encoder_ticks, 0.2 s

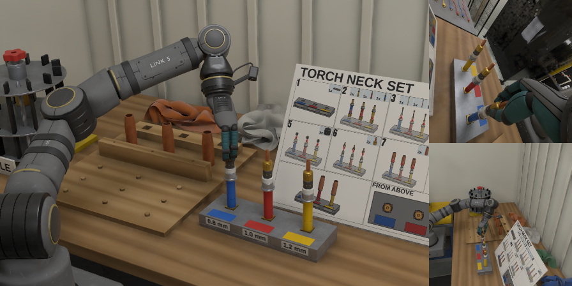R joints -29 72 -99 68 38 109 91, 456 -160 152, 0 0 -100, -82 -58 0, 11, tips 13 28 104, 17 52 105, 3 50 105. Torso joints 469. Base. Camera -610 -789 792, 76 47 -45, 51 -86 -5
1723,2873,924,2823,2482,3285,3083,11,13,28,104,17,52,105,3,50,105,469,0,0,2048

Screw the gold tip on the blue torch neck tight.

1725,2871,924,2820,2481,3286,3082,0,14,33,103,18,50,104,3,49,104,469,0,0,2048
